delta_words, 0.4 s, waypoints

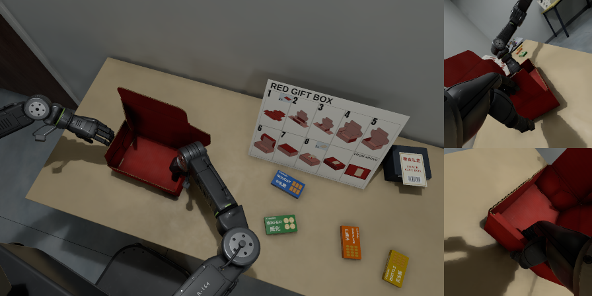R -125 1004 323, 29 95 -10, -89 31 33, 5, tips 14 33 102, 18 50 105, 3 51 105, -10 50 101, -23 49 91. L -400 902 404, 23 97 -6, -94 24 23, 64, tips 13 -1 105, 18 -78 105, 3 -77 106, -10 -79 102, -23 -80 90. Base. Camera 1027, 0 92 39, 100 0 0

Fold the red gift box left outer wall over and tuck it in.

R down 6 tipright 1 close 5t504529483i499488496m500491496r500497499l500500500 L right 13 down 2 near 4 cw 1 open 4t500500500i500500500m500492499r500500500l500499500 B500500500
